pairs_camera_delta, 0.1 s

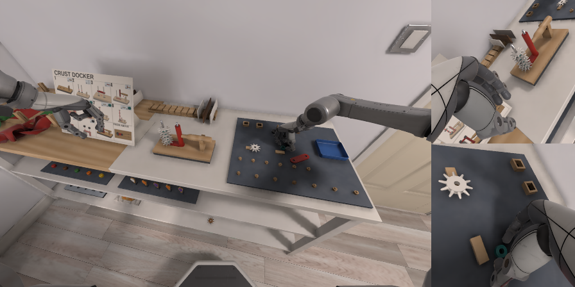R 308 17 701, 10 83 55, -43 -46 78, 16, tips 16 28 122, 18 73 123, 7 47 81, -11 44 71. L -404 -41 498, 0 70 72, -63 56 -54, 30, tips 15 -28 135, 26 -74 136, 7 -74 135, -11 -44 71. Base. Head 0 46. Camera 533, 0 -70 -72

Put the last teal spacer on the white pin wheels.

R: position x=+1 y=+1 z=+1 grip=-1 thumb thumb_x=+0 thumb_y=+1 thumb_z=+0 index index_x=+0 index_y=-1 index_z=+0 middle middle_x=+0 middle_y=+0 middle_z=+0 ring ring_x=+0 ring_y=+0 ring_z=+1 | L: position x=+0 y=+0 z=+0 grip=-1 thumb thumb_x=+0 thumb_y=+0 thumb_z=+0 ring ring_x=+0 ring_y=+0 ring_z=+0 | base forward=+0 left=+0 turn_left=+0.0 | head pan=+0.1 tilt=+0.0
